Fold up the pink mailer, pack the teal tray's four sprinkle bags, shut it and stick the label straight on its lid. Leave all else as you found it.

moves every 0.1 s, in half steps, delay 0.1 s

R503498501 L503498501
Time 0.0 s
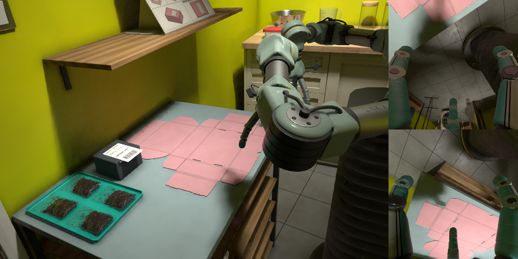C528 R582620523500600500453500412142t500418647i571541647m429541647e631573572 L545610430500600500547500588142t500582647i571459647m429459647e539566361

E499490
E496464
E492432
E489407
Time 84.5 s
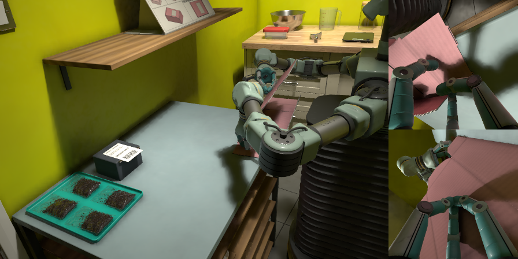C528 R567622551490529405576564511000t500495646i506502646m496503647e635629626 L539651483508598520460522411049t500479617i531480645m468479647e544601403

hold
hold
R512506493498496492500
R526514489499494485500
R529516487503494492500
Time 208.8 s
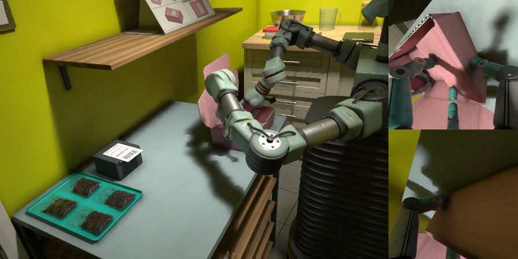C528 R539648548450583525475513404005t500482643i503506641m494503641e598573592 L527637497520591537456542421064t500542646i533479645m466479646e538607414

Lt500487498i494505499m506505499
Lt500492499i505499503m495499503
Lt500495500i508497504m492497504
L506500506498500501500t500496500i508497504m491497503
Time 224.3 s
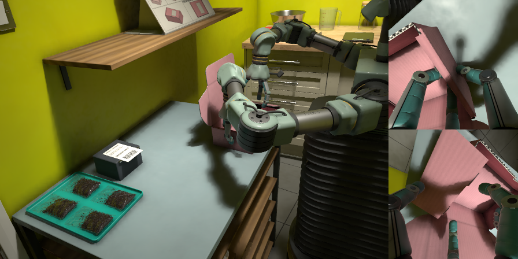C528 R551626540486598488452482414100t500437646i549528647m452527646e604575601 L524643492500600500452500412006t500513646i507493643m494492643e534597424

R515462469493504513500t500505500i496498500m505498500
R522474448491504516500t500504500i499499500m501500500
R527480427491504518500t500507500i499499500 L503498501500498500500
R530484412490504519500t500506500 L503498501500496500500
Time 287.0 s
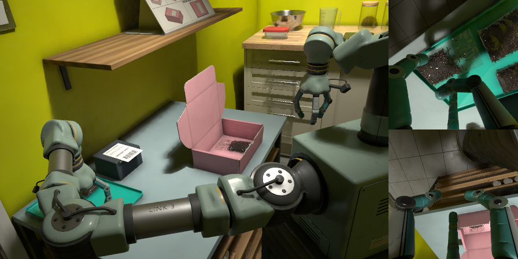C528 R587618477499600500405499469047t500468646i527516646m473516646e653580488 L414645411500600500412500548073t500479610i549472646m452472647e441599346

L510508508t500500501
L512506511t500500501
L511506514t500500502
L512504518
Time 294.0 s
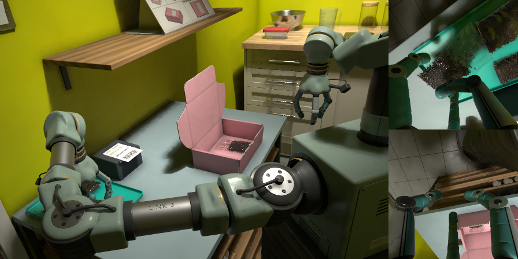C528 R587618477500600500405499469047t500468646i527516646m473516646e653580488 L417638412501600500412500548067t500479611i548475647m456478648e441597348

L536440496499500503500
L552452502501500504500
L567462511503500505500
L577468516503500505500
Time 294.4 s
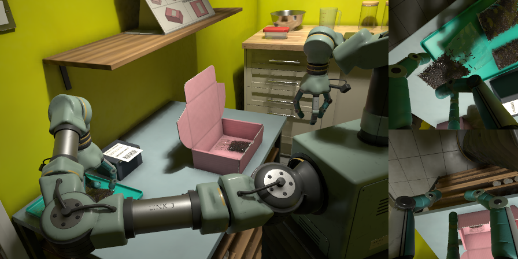C528 R587618477500600500405499469047t500468646i527516646m473516646e654580488 L423629412499600501412498548067t500479611i548475647m457478648e441596348

L588472521503500505500
L596476526503500505500e499478517
L599482531503500505500
L599486535503500505500
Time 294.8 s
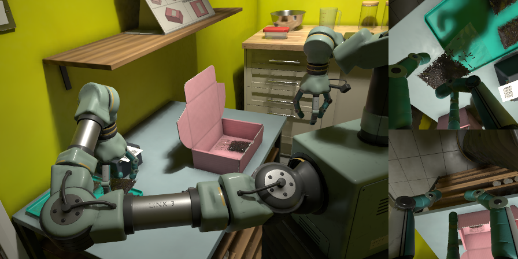C528 R587618477499600500405499469047t500468646i527516646m473516646e653579488 L441624417494600503413493548067t500479611i548475647m457478648e441592351

L598488534502500503500
L596486530502500503500
L596484526503500505500
L594486523503500505500
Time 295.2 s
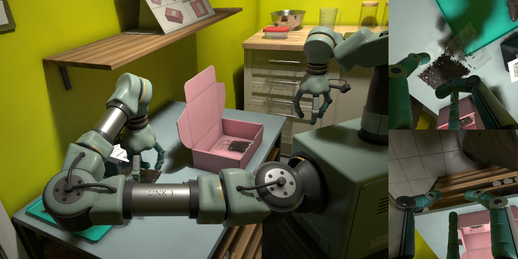C528 R587618477500600500405499469047t500468646i527516646m473516646e653580488 L456622423491600504413490548067t500479611i548475647m457479648e440589357

L592488521503500505500
L592490521503500505500
L592490524505500504500e509468573
L590490525505500504500
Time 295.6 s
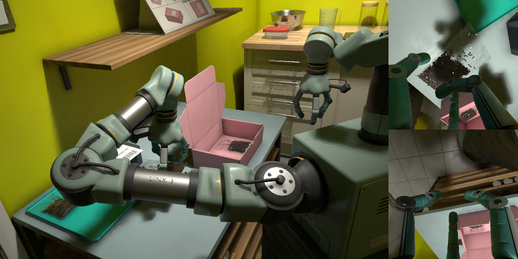C528 R587618477500600500405499469047t500468646i527516646m473516646e653580488 L475621428487599507413485548066t500479611i548475647m457479648e441583371

L587490531503500505500
L584492538503500505500
L574494547503500505500
L564496554503500505500
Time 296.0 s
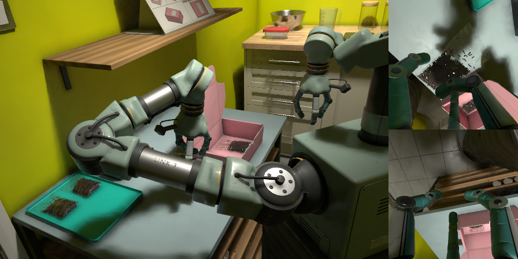C528 R587618477499600500405499469047t500468646i527516646m473516646e653580488 L489620435483598509414481547066t500479611i548475647m457479648e445577388

L556496561
L554496568
L554498572
L555500577
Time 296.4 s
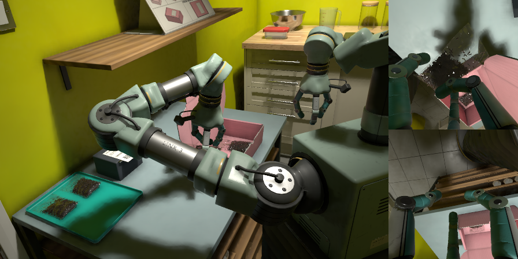C528 R587618477499600500405499469047t500468646i527516646m473516646e653580488 L499619447482598509414480547059t500479611i542476647m462479648e452574405

L552502580t500500499
L551502582
L547502577
L544504571t500500501
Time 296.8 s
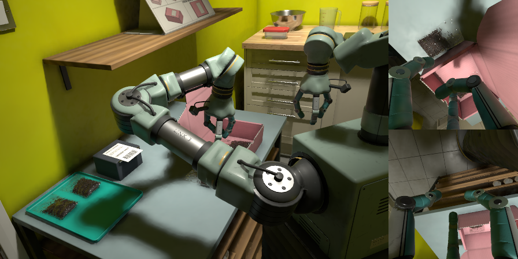C528 R587618477499600500405499469047t500468646i527516646m473516646e653580488 L507620460482598509414480547055t500479610i539477647m466480648e459573416

L539518563
L533536557
L521558543t500500501
L512574530t500500502
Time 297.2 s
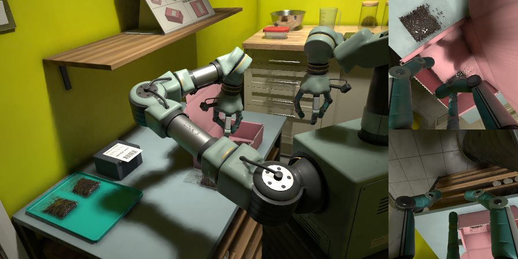C528 R587618477499600500405499469047t500468646i527516646m473516646e653580488 L515626472482598509414480547055t500478612i539477647m466480648e468577428

L504582514t500500502
L501582502t500500502
L501570497t500500502
L502554496t500500501
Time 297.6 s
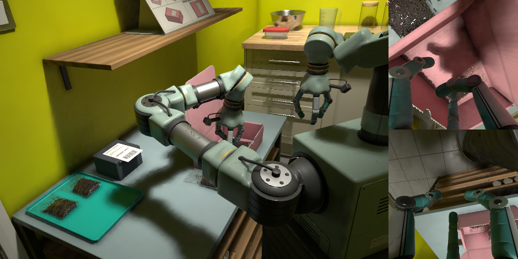C528 R587618477499600500405499469047t500468646i527516646m473516646e653580488 L515641474482598510414480547054t500479615i539477647m466480648e467587431

L501530497t500500498
L501512497t500501499
Lt500501499
Lt500500498
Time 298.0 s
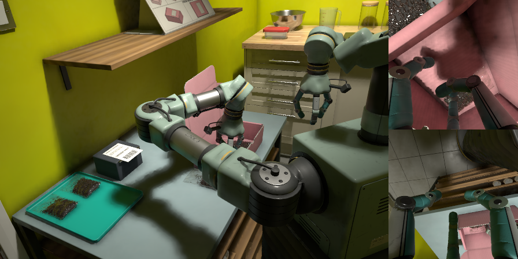C528 R587618477499600500405499469047t500468646i527516646m473516646e653580488 L515645474482598510414480547054t500479613i539477647m466480648e467590431

hold
Lt500500499
hold
L501498497t500500501
Lt500500502
L499498498
L499498498t500500502
Lt500500501
Lt500500498
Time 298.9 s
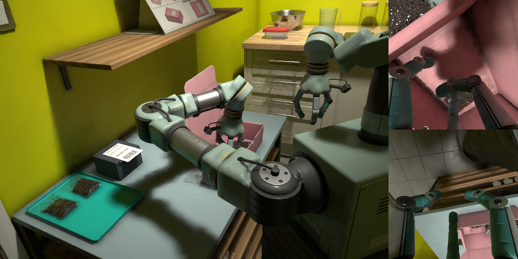C528 R587618477499600500405499469047t500468646i527516646m473516646e653580488 L515645474482598510414480547054t500479614i539477647m466480648e467590431

L501498497t500500498
L501488497t500500498
L501468497t500500499
L501444497
L502424496
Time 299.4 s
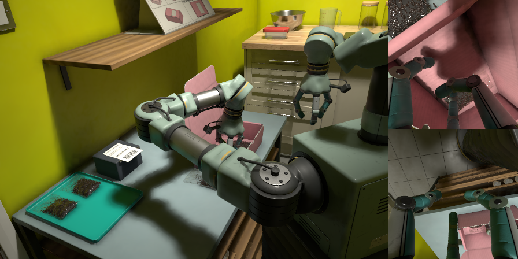C528 R587618477499600500405499469047t500468646i527516646m473516646e653580488 L515644474482598510414480547054t500479612i539477647m466480648e467588431

L496414486
L483414466t500500501
L467430445
L455456427t500500502
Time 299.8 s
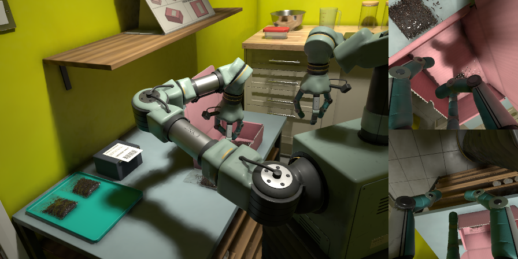C528 R587618477499600500405499469047t500468646i527516646m473516646e653580488 L514630472482598510414479547054t500479612i539477647m466480648e467579428

L450480416t500500502
L449492407t500500502
L451496406
L449498411t500500498
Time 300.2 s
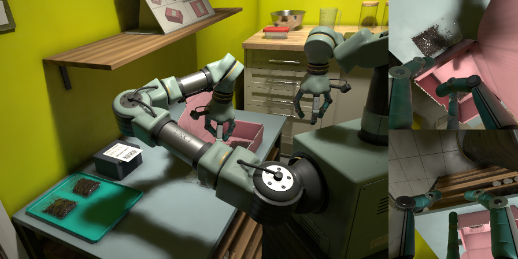C528 R587618477499600500405499469047t500468646i527516646m473516646e653580488 L505624458482598510414479547054t500479614i539477647m466480648e457576415

L449506421498500497500t500500499
L449520428495500492500t500500499
L447540441490500485500t500500498
L448560457487500480500
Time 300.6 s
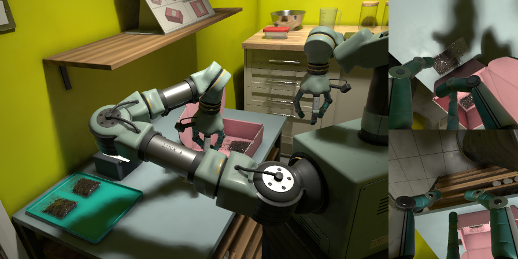C528 R587618477499600500405499469047t500468646i527516646m473516646e653580488 L496626443484598510414482547054t500479613i539477647m466480648e448579399

L458568472487500477500t500500499
L473562484490500480500
L488544493491500487500t500500501
L498522497496500493500
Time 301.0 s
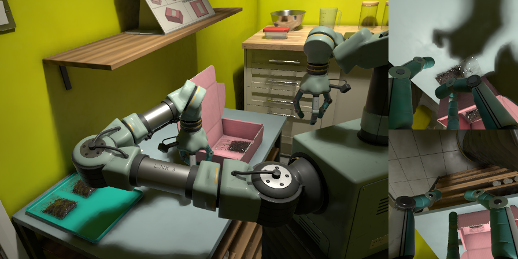C528 R587618477499600500405499469047t500468646i527516646m473516646e653580488 L488638437499600501412498548055t500479612i539477647m466480648e442591386

L502506499t500500502
Lt500500502
Lt500500502
hold
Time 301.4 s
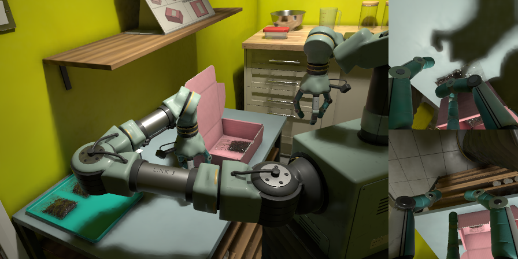C528 R587618477499600500405499469047t500468646i527516646m473516646e653580488 L488640437501600500412501548055t500479614i539477647m466480648e442592385

Lt500500498
Lt500501499
L504496499t500500499
Lt500500499
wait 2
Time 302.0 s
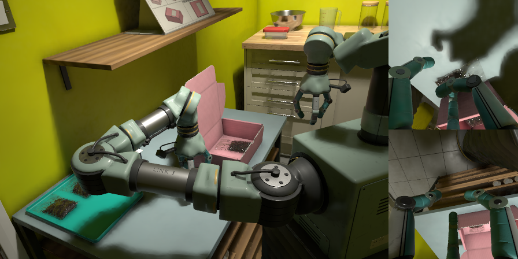C528 R587618477499600500405499469047t500468646i527516646m473516646e653580488 L488640437500600500412500548054t500479613i539477647m466480648e442592386

hold
Lt500500501
Lt500500502i510495500m493496500
Lt500500502m490494501
Lt500500502i510495500m490494501
Li509495499m490494500
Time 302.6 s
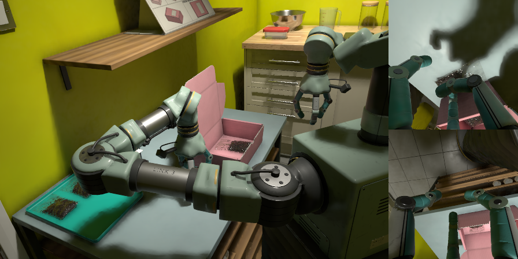C528 R587618477499600500405499469047t500468646i527516646m473516646e653580488 L488640437500600500412500548066t500479614i547473647m459476648e442592386

Lt500500498i508496499m491495499
Lt500501499i506496500m491495499
Lt500501498m492495498
Lt500500498m494497499
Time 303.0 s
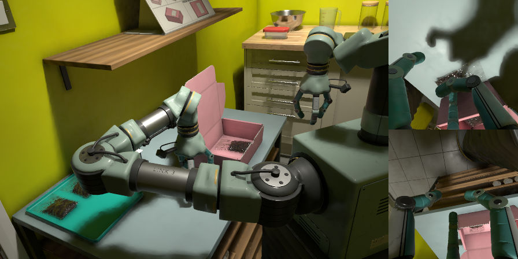C528 R587618477499600500405499469047t500468646i527516646m473516646e653580488 L488640437500600500412500548081t500479613i556468647m448470648e442592386

hold
hold
hold
Lt500500501
Lt500500502
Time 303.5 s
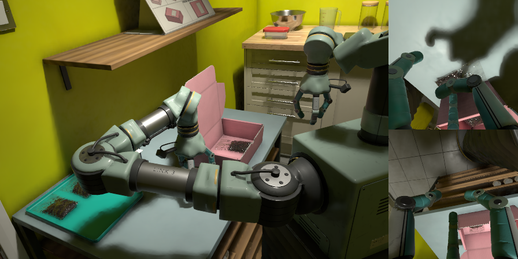C528 R587618477499600500405499469047t500468646i527516646m473516646e653580488 L488640437500600500412500548085t500479611i556467647m444468647e442592386

Lt500500501
L502498499t500500499
L503500501t500501499
L504504499t500501499
L504510499t500500499
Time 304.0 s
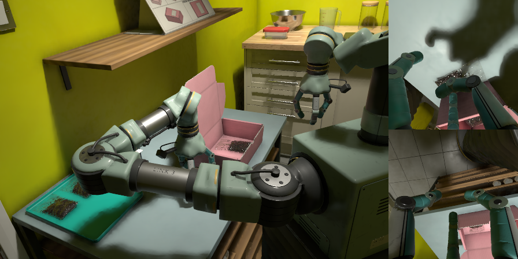C528 R587618477499600500405499469047t500468646i527516646m473516646e653580488 L488641437500600500412500548084t500479612i556467647m444468647e442592386

L504514499t500500498
L503516501
L503516501
L500512500
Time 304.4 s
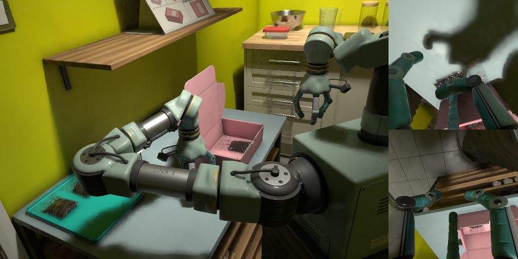C528 R587618477499600500405499469047t500468646i527516646m473516646e653580488 L488644437500600500412500548084t500479610i556467647m444468647e442594386

L500508500t500500501
L502504499
Lt500499502
hold
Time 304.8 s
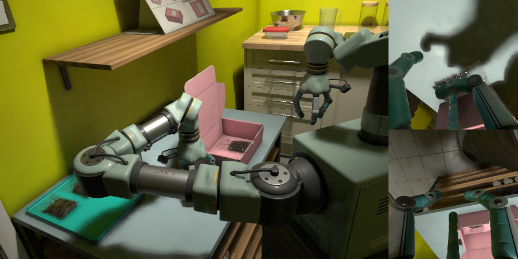C528 R587618477499600500405499469047t500468646i527516646m473516646e653580488 L488645437500600500412500548084t500479611i556467647m444468647e442594386

Lt500499502
L502496499t500500501
Lt500501499
L502500499
L502502499
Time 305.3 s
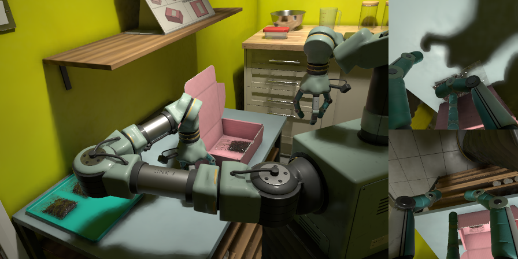C528 R587618477499600500405499469047t500468646i527516646m473516646e653580488 L488645437500600500412500548085t500479612i556467647m444468647e442594386

Lt500500498
hold
Lm500499499
Lm499499499
L502498499t500500501
hold
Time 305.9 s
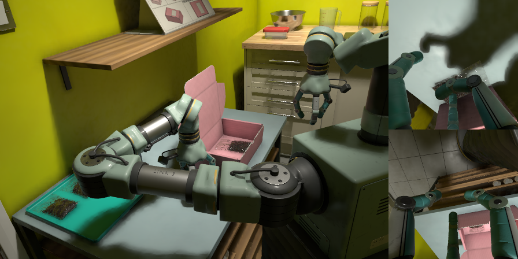C528 R587618477499600500405499469047t500468646i527516646m473516646e653580488 L488646437500600500412500548085t500479610i556467647m443467646e442595386

L501500494t500500501
L498502489t500500502m501500501
L492500481
L491500475t500500502m503501501
L489500472t500499500m506503501
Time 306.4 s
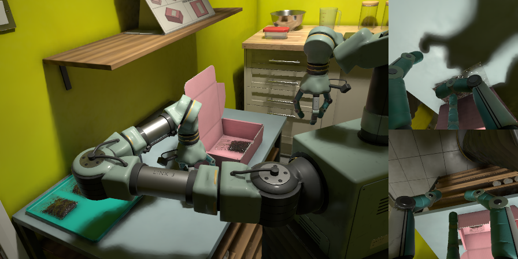C528 R587618477499600500405499469047t500468646i527516646m473516646e653580488 L488646436501600500412500548087t500479612i556467647m441466646e441595384

L489500469t500500498m508504501
L486498468t500501499m510505502
L485498467t500501499
L486500471t500500498
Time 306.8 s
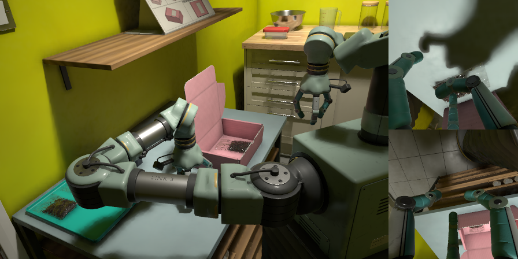C528 R587618477499600500405499469047t500468646i527516646m473516646e653580488 L485646431501600501412501548084t500479611i556467647m444468647e440596378

L489502476m504502501
Lt500500499m501500500
L499502491m498498499
Lt500500501m496497498
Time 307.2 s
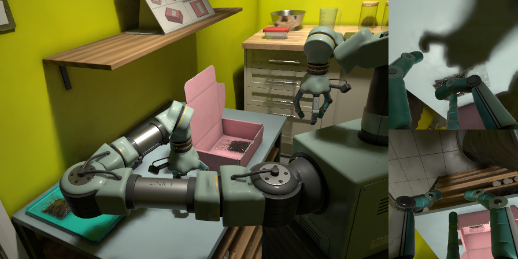C528 R587618477499600500405499469047t500468646i527516646m473516646e653580488 L483646427501600501412501548083t500479609i556467647m446469647e440596372

Lm496496498
Lm496496499
L502494499t500500502m499498500
L504486502m502501501
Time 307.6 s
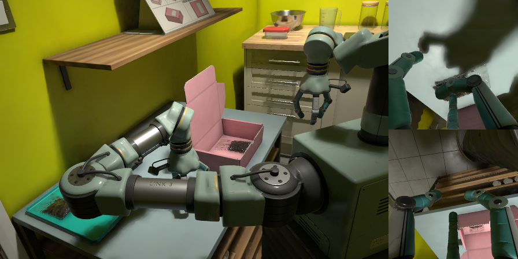C528 R587618477499600500405499469047t500468646i527516646m473516646e653580488 L483647427501600500412501548087t500479610i556467647m441465645e440596373

L505478508t500500502m503503501
L513480520500506500500
L521488532500510500500t500500498
L530494542500514500500t500500499
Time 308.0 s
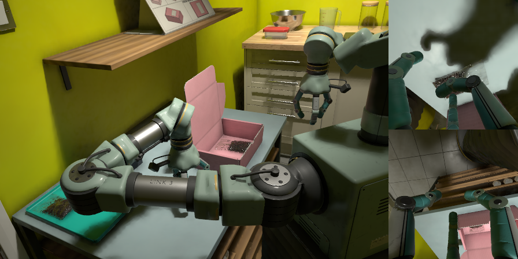C528 R587618477499600500405499469047t500468646i527516646m473516646e653580488 L484644428501600500413500549086t500479613i556467647m443467646e440595375

L533498548500516500500t500500499
L529512541t500500498
L521526529
L511532514501502502500t500500499
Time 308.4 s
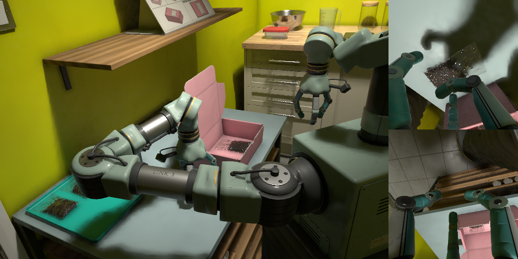C528 R587618477499600500405499469047t500468646i527516646m473516646e653580488 L489645437501600500418501557085t500479610i556467647m443467646e442595387

L505530504
L502518499t500500501
Lt500500501
hold
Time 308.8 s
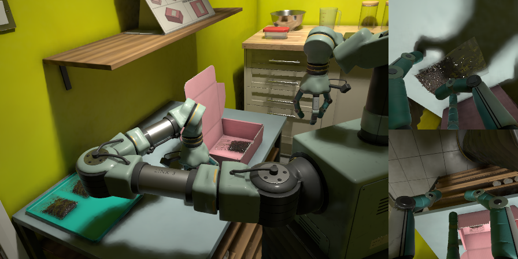C528 R587618477499600500405499469047t500468646i527516646m473516646e653580488 L490650439500600500418500557085t500479610i556467647m443467646e442597388

Lt500500502
hold
L502498499t500500502
L503500501
L503502501t500500498
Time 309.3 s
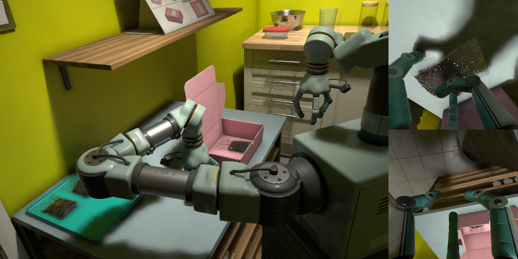C528 R587618477499600500405499469047t500468646i527516646m473516646e653580488 L490650439500600500418500557086t500479613i557467647m443467646e442597388

L503502501t500501499i500501500
Lt500501499
Lt500500498i499502500m501501501
Li498502500
Li497502500
L502502499500500500500i492504501m509506501
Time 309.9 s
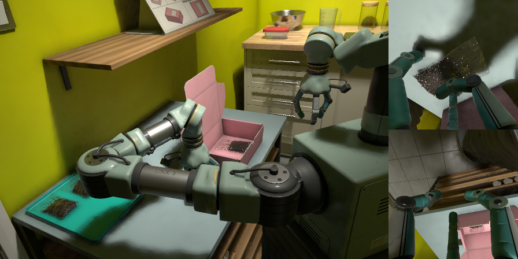C528 R587618477499600500405499469047t500468646i527516646m473516646e653580488 L490650439500600500418500557085t500479610i557468646m443467647e442597389

Lt500500501i490505501m510506501
Li492504501m509505501
L500502500t500500502i496502501m503502501
Li501500500m499500500
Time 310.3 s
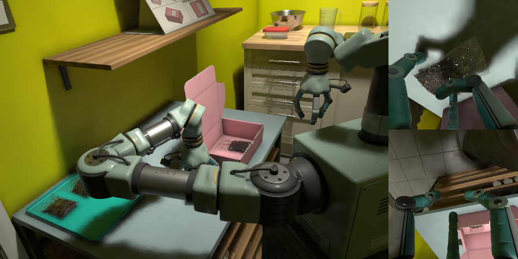C528 R587618477499600500405499469047t500468646i527516646m473516646e653580488 L490650439501600500418501557077t500479610i552471647m448470647e442597388

Lt500500502i502500500m497500500
Li504500500m496500500
hold
hold
hold
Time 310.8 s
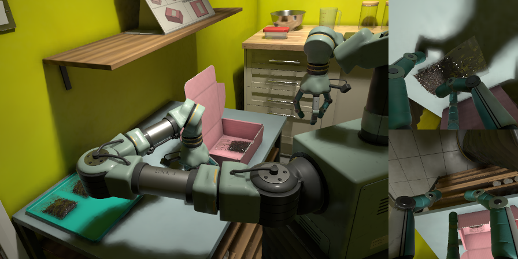C528 R587618477499600500405499469047t500468646i527516646m473516646e653580488 L490650439501600500418501557080t500479612i554470647m446470647e442597388

L501500497t500500498
L501498497
Li501500500m501501500
Li497501501m504503501
L503498498i494502501m507504501
Lt500500501i492503501m508504501
hold
Lt500500501i493503499m507503499
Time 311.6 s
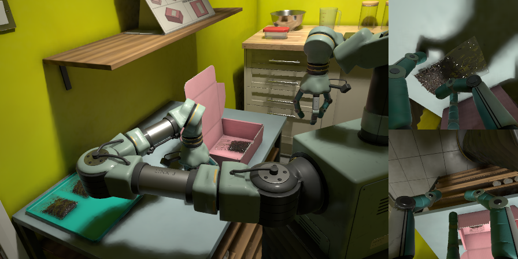C528 R587618477499600500405499469047t500468646i527516646m473516646e653580488 L490650439501600500418501557076t500479611i551471648m450472648e442597388

Lt500500502i486507500m514507500
Li491505502m510504502
Lt500500502i493503502m508503502
Li494501501m507501501
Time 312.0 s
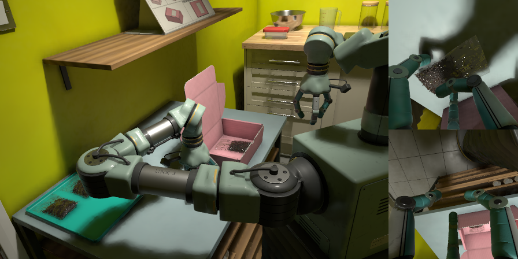C528 R587618477499600500405499469047t500468646i527516646m473516646e653580488 L491650439501600500418501557067t500479613i546475648m455475649e442597388

Lt500500497
Lt500500497i493501500
hold
Lt500500499
hold
hold
L502500499
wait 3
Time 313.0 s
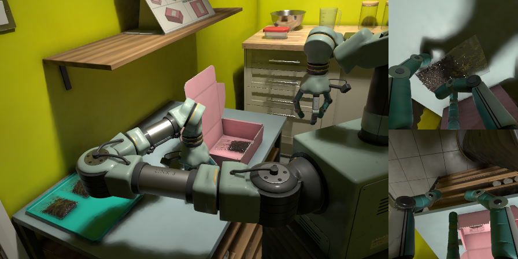C528 R587618477499600500405499469047t500468646i527516646m473516646e653580488 L491650439501600500418501557067t500479611i546475649m455475649e442597389

hold
L501492497
L501486497
L500482500t500500502
L500480500t500501500
L501478502t500500499
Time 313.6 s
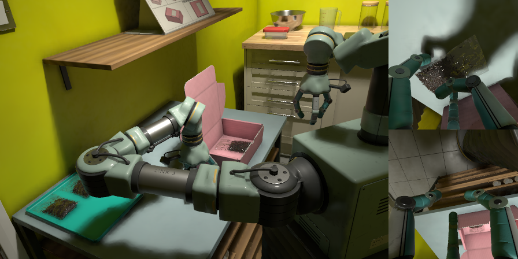C528 R587618477499600500405499469047t500468646i527516646m473516646e653580488 L490648439501600500418501557067t500479612i546475649m455475649e442596389

L500478500
hold
L502492499
hold
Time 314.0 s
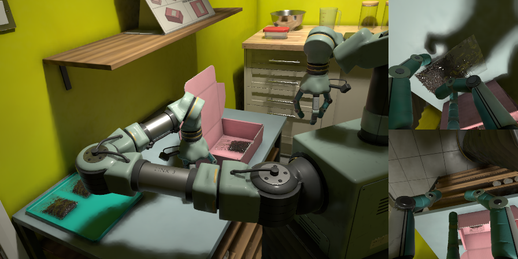C528 R587618477499600500405499469047t500468646i527516646m473516646e653580488 L490645439500600500418500557067t500479610i546475649m455475649e442595389

hold
L503482498502498503500
L505468497503496505500
L507446496507494510500
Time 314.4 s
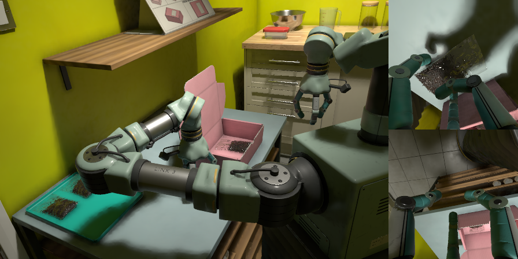C528 R587618477499600500405499469047t500468646i527516646m473516646e653580488 L490644439500600500418500557067t500479610i546475649m455475649e442594389

L508434495508494512500
L513422494509492513500
L518420495507492514500
L524422501507492514500
